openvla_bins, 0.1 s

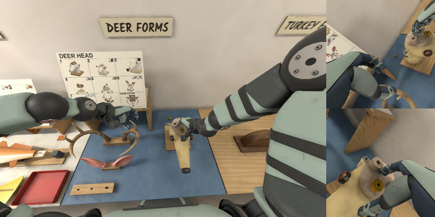R 105 117 581, -9 67 74, -27 -73 63, 80, tips 13 -9 103, 19 81 107, 5 88 105, -8 34 55. L -137 61 478, 24 71 66, -38 69 -61, 41, tips 13 -13 105, 20 -66 105, 5 -66 105, -8 -34 55. Base. Head -3 48. Camera 750, 0 -66 -75

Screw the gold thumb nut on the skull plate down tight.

128 127 124 129 130 122 255 128 128 128 128 129 128 128 128 128 128 128 128 128 128 128 128 128 128 129 128 128 128 128 128 128 128 128 128 128 128 128 128 128 128 128 128
